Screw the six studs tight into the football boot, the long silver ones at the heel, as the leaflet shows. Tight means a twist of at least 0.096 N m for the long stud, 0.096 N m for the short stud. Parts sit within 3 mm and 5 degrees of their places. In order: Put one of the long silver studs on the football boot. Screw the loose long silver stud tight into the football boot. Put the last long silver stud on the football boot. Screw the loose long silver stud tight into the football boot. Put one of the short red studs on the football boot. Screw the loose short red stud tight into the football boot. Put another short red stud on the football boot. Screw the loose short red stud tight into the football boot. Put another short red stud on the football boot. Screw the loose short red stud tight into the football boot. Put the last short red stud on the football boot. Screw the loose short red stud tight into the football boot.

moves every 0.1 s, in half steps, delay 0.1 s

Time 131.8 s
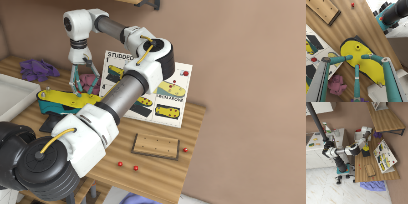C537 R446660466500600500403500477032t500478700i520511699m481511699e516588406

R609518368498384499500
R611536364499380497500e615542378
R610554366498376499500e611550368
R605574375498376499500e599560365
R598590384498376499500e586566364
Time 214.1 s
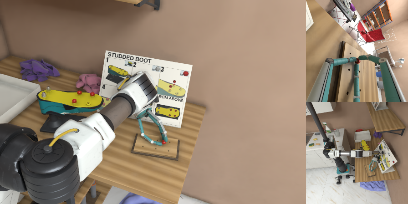C537 R529704450561545435452455424014t500491697i514505699m486507699e498622422

Rt500498500i501502500m498501500
Rt500497500i501502500m497501500
Rm497501500
Rm496501500
Rt500498500i501501500m494502501
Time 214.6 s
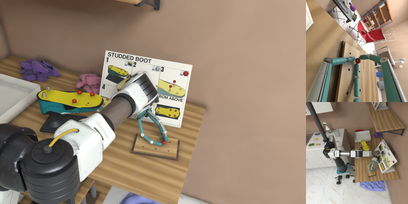C537 R529704449561545435452455424019t500487697i516507699m485508698e498622422

R498496499t500492501i504503500m491505502
R498494499t500491502i504504500m489506502
Rm489506502
Rt500497501i501502500m490504502
R497498496
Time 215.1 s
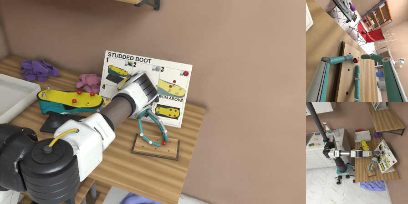C537 R529703449561545435452455424036t500477699i520512699m478515699e498622422

Rm492501501
Rm492501501
Rm492500501
R499498497503500499500m492500502
R499494497515502506500
R499486497530506511500m492499502
R500478496549512519500
R501474494563516527500m493498501
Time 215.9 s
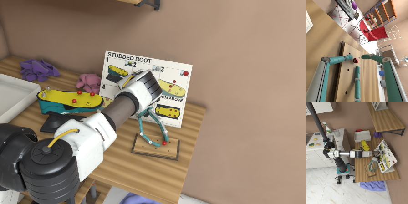C537 R529703449557556440453462420037t500477700i520512699m476516700e505616418

R504470488574522535500m494497500
R508468481580526540500
R512468473582530546500m497498500
R514470469581534548500m503499500
R515474467574534548500m507499499
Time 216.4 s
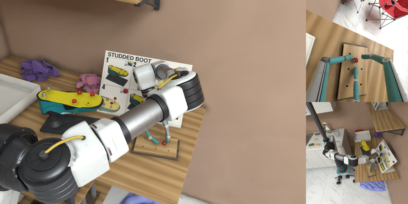C537 R529700448533588467446489416039t500477700i520512699m471512700e529603397

R514478469568532547500m505501499
R512486473556528543500t500501500i499499500m504501499
R509490478546524538500t500506498i493496498m507497498
R506494485530516525500t500499500i500500501m502499500
Rt500498501i502501501
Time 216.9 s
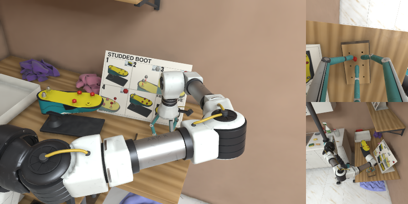C537 R530699445500600505430504428028t500480698i517509699m481511698e550607357

R499496497508504506500t500497501
Ri501501500
hold
R496498498500500500500
R498500499
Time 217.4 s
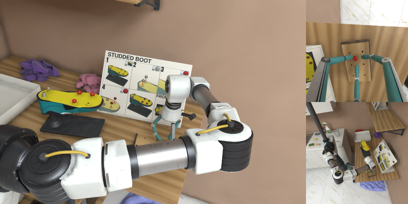C537 R530698445498600509429505430034t500477700i520512700m480512699e551608354

R497508501
R497518501500498500500
R496524503
R495526502
R496520500
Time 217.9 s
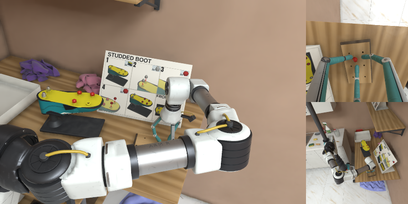C537 R530702446498600509430504429034t500477700i520512700m480512699e551609355

R497514501t500503500i497498500m502499500
R498508499t500508500i493496500m507496500
Rt500503500i499499500m502499500
Rt500505499i493496498m506496499
Rt500509497i488493496m511493496
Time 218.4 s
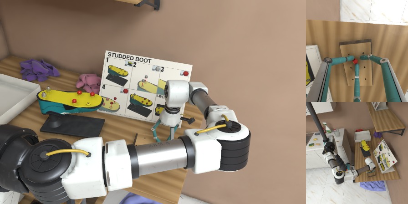C537 R530704446498600509430504429023t500483699i515509699m484509699e551609355

Rt500512496i485492495m514492495
Rt500510497i491495497
Rt500510497m511489495
Rt500506499i499499500m507491498
R497494501m507491497
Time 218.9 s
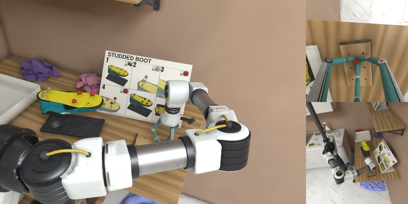C537 R530704446498600509430504429013t500485699i506504697m487510699e551609355

R496488500i498499499m507491497e499492502
R497484501
R496480498
R496482498m507490497
hold
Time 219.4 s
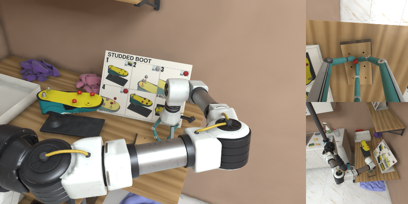C537 R530702446498600509430505429013t500485699i507504697m487509699e551608355

hold
R498496499
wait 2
Rt500508497m508489496
Ri497499499
hold
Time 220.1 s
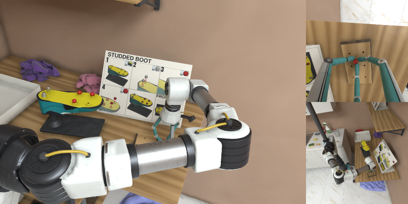C537 R530701446498600509430504429013t500485699i506504697m486508699e551608355

R498496499m509489495
Ri498498499m510489495
Rt500509497i497498499
hold
Rm510488495
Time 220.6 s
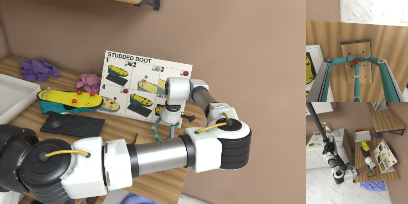C537 R530701446498600509430504429013t500485699i506504697m486508699e551608355

hold
R496498498499498497500
R495496502490490488500
R491496504482476475500
R486494509469462461500
R483494511457450452500
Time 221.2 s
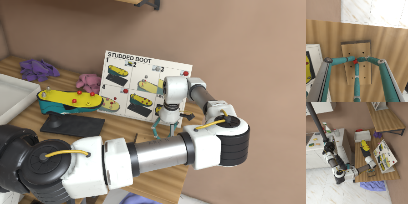C537 R530701446504600503435505424013t500485699i506504697m486508699e548605363

R479496514445444446500
R478498516437440444500
R480502517431440447500e388484674
R482504517430446452500t500510497m511487494e381502661
R484506512435454461500i497498499m512487494
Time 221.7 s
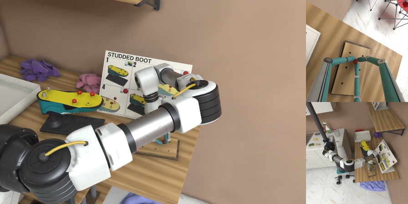C537 R529701447542587475468488406013t500485699i506504697m486508699e531600394

R487510507443464467500m511487494
R494510503461476479500m511487495
R496510500
R496508498
R499506497t500507498i499499499m508490496
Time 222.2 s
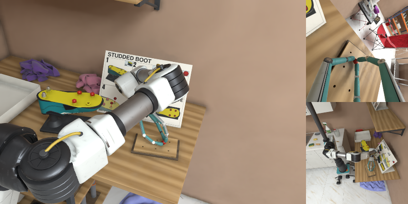C537 R529702448562569461483464408012t500485699i506504697m486508699e518604408

Rt500502500i500499500m503497499
Rt500499500i501500500m499500500
Rt500499500i501501500m499501500
R496498498t500499500i502501500m499501500
Rt500499500i502501500m499500500
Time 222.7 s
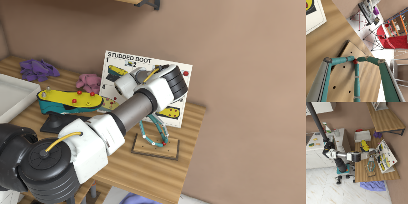C537 R529703448562568462483463408016t500483699i507504697m484509699e518605408

Ri501501500
hold
Rt500498499i501501500m499501499
Rt500495500i509505501m496503500
R496494500i510506502
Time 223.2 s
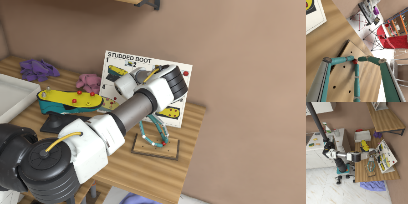C537 R529703448562568462483464408020t500481699i509506697m483510699e518605408

Rt500497501i509505502
hold
hold
hold
R499494497500492513500
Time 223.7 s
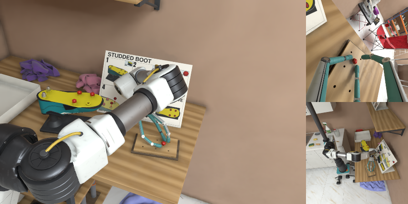C537 R529703448562568462483464408034t500477700i520512699m480512699e518605408

R502488496500484530500i501500500
R506482494503472549500
R508480493506464562500
R508478493511452574500
R511478492514444580500
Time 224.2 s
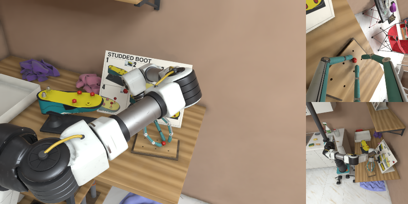C537 R529702448544585473512464407034t500477700i520512699m480512699e531601394

R513478489522436582500
R516478486528432580500
R519480485536430578500
R524484485541430572500
R524490485545434565500
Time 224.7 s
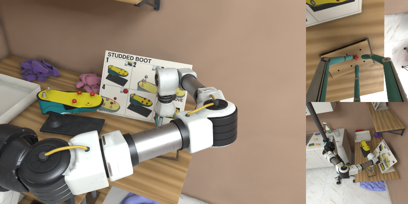C537 R529700448503600497559495419034t500477700i521512699m480512699e546605369

R524494485547440557500
R518498487545450547500
R516500491541460538500
R510500494529474522500
R504498497517486511500
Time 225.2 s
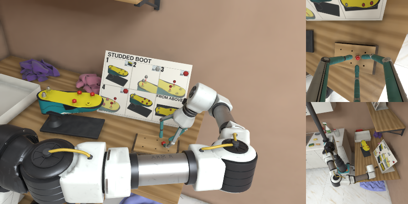C537 R531699447464591520577541452034t500477700i521512699m480512699e553616344

hold
hold
hold
hold
R494508499500508500500
R488518501500514500500t500502500i498499500m502499500
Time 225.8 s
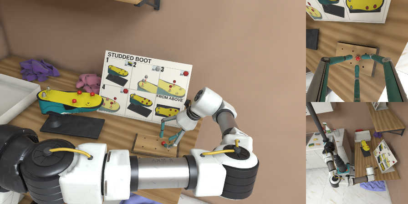C537 R531699447462590522578544455034t500477700i521512699m480512699e553617343

R485524503t500504499i496498499m504498499
R486524504500508500500t500509497i490494497m511494497
R488520505t500502500i499499500m502499500
R489514503i502501502
Rt500501502i500500502m501499502
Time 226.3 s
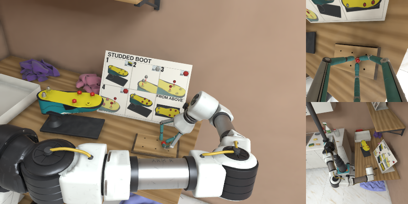C537 R529704448464590524575544450022t500482698i515508698m486508698e553618343

Rm503498501
R496500500t500505500i496498500m504498500
Rt500500499i496498500m499501500
Rt500507497i493497497m508495497
Rt500513495i487493494m516491494
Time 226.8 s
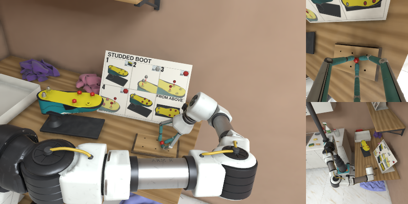C537 R528704448464590524575544450018t500483699i511506699m486508699e553618343

R498496499t500518494i483490492m522488491
R499490497t500513496i488492495m515491494e500494500
R499484497t500514496i486492495m517489493e501492498
R497480496t500508498i495498499m509490496
R496474498t500505499i497499499m506493497
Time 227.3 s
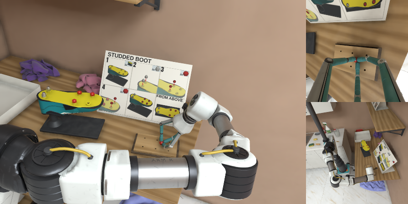C537 R529703448464590524575544450001t500491697i503500695m495506697e553617343

R496472498t500502500i500502501m502496499
R498474499t500503500i498500500m505497499
R496498498t500496503i506505504m495503503
Rt500500501i500501501m501500500
Rt500506498i493497498m507496497
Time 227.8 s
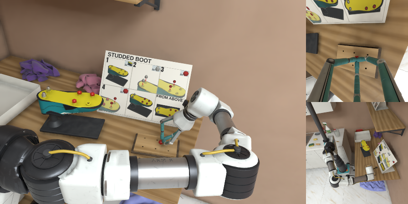C537 R529699448464590524575544450002t500492698i506502697m494503698e553616342

Rt500511495i487493494m513492494
hold
Rt500494502i505503502m495503502
R498496499t500489502i510506502m490506502
R499494497t500484502i514509502m485509502
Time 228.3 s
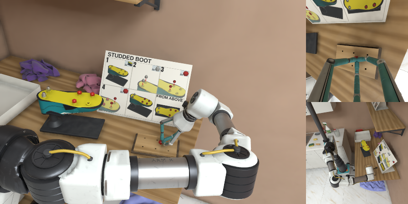C537 R528701448464590524575544450004t500491698i507504698m493504698e553616343

R497492496
R497490496
R496488498i502501500
R498486499
R497486501
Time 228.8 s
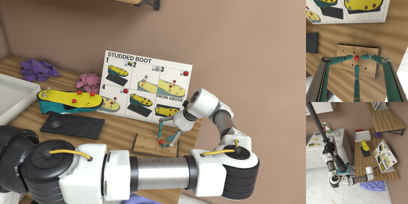C537 R529699448464590524575544450033t500477700i520512700m480512700e553616342

R497488501
hold
hold
R496494498
hold
hold
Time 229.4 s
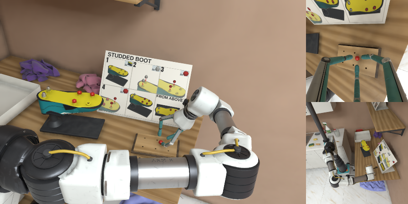C537 R528698448464590524575544450033t500477700i520512700m480512700e553616342

hold
R496494498505484487500
R494490499510464473500
R491484500514442457500
R488482498515424447500
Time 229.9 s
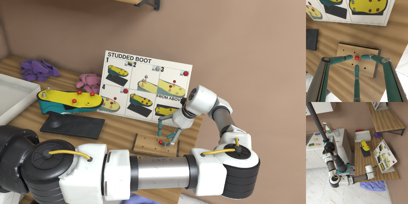C537 R528698448468592524583539459033t500477700i520512700m480512700e553615342

R483484498513408437500
R478488499510396430500e495470536
R472496501501388426500e492466554
R470500505494384422500e487462568
R470504505486382425500e481464583
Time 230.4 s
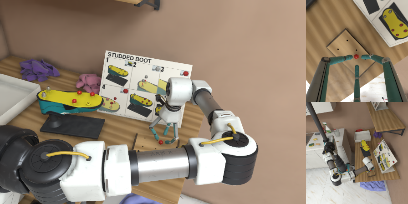C537 R527696448497598519597499523033t500477700i520512700m480512700e552611348

R472504506478384427500
R474508502470392432500
R476508503467402439500
R478506502466416448500
R481506501468432458500
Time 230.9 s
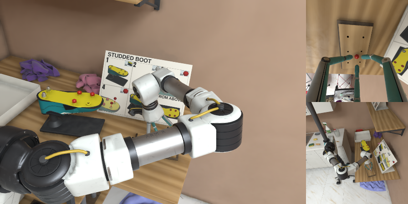C537 R524698448533593513541473587033t500477700i520512700m480512700e546603368

R488504501478456473500
R494502499488476484500
hold
hold
hold
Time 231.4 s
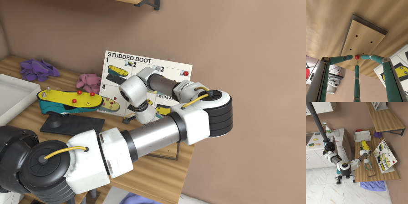C537 R523699448542590512520478595033t500477700i520512700m480512700e544601374

hold
R500506500500496500500
R504516500500494500500t500501500i499499500m501500500
R506524501500492500500t500505498i494496498m506496498
R508526502t500501500i499499500m501499500
R506520501
